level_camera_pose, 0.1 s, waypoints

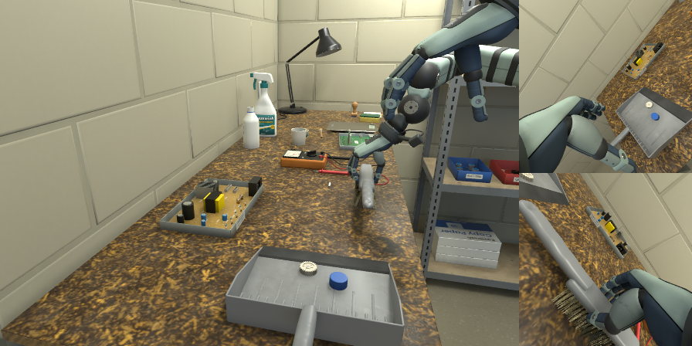R 261 331 834, 2 100 2, -98 2 22, 30, tips 13 15 104, 19 57 106, 4 57 105, -10 56 102. L 205 82 420, -1 100 0, 96 1 -27, 81, tips 13 10 103, 18 -89 104, 3 -89 105, -11 -90 102. Camera 394, -1 35 94, 100 2 0
R565583458502600502402502522030t500500500i500500500m500500500r500500500 L551521355499600500596501473081t500500500i500500500m500500500r500500500

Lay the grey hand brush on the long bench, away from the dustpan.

R565583458502600502402502522014t503541482i498474489m499490496r499493498 L551521355500600500596500473081
